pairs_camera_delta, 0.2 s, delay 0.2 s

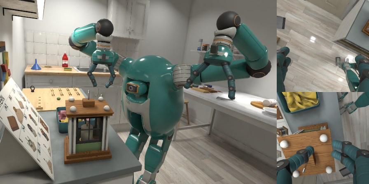R -163 -37 820, -11 97 23, 96 4 28, 35, tips 0 -27 146, 12 25 146, -12 25 146. L 235 -9 625, -28 96 -1, -77 -22 59, 126, tips 0 75 145, 12 -74 147, -12 -74 147. Base. Camera 451, 10 -97 -23

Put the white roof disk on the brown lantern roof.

R: position x=+1 y=-11 z=-3 rotation rx=+0.1 ry=+0.1 rz=+0.0 grip=+1 thumb thumb_x=+0 thumb_y=+0 thumb_z=+0 index index_x=+0 index_y=+1 index_z=+0 middle middle_x=+0 middle_y=+1 middle_z=+0 | L: position x=+0 y=+0 z=+0
